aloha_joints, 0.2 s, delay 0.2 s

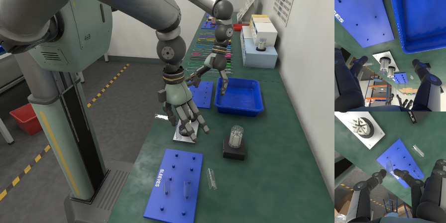R joints 118 30 -123 123 -65 6 -146, 455 -157 148, 9 -6 -99, 81 -57 10, 15, tips 0 -18 145, 23 99 133, 0 15 147, -23 93 137. L joints 96 42 -107 93 -65 22 -59, 529 165 107, -15 -34 -93, 92 -39 0, 105, tips 0 62 145, 23 -102 129, 0 -61 147, -23 -102 129. Torso joints 734. Base. Camera 560 -671 568, -21 79 -58, 97 24 -3
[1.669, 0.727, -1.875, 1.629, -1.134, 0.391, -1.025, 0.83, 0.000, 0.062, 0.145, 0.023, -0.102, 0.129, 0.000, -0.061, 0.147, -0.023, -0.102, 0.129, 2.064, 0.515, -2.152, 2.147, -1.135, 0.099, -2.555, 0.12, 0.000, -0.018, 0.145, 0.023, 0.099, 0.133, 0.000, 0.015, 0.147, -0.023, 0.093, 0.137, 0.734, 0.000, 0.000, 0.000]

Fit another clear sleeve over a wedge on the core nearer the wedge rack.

[1.673, 0.728, -1.874, 1.631, -1.137, 0.393, -1.023, 0.84, 0.000, 0.063, 0.145, 0.023, -0.102, 0.129, 0.000, -0.061, 0.147, -0.023, -0.102, 0.129, 2.074, 0.392, -2.110, 2.055, -1.137, 0.207, -2.519, 0.00, 0.000, -0.015, 0.145, 0.023, 0.099, 0.133, 0.000, 0.011, 0.146, -0.023, 0.098, 0.133, 0.732, 0.000, 0.000, 0.000]
